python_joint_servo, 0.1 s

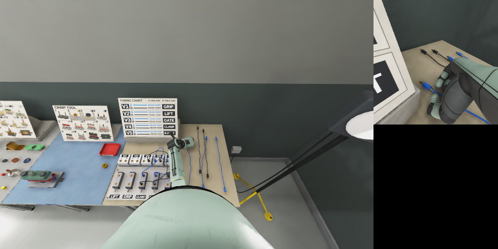R joints -10 13 76 -36 -64 94, 687 8 4, 35 14 -93, 38 -93 0, 10, tips 22 36 129, 23 77 130, 8 53 89, -13 48 80. Torso joints 705. Base. Head 0 49. Camera 109 0 903, 66 0 -75, 0 -100 0
arm.servo_j([-0.176, 0.234, 1.321, -0.621, -1.125, 1.638])
arm.gripper.move(0.010)
arm.move_thumb(0.022, 0.036, 0.129)
arm.move_index(0.023, 0.077, 0.130)
arm.move_middle(0.008, 0.053, 0.089)
arm.move_ring(-0.013, 0.048, 0.080)
torso.move(0.705)
base.move(0.000, 0.000, 0.000)
head.move(0.001, 0.851)

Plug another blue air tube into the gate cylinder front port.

arm.servo_j([-0.176, 0.236, 1.298, -0.627, -1.108, 1.651])
arm.move_ring(-0.013, 0.048, 0.079)
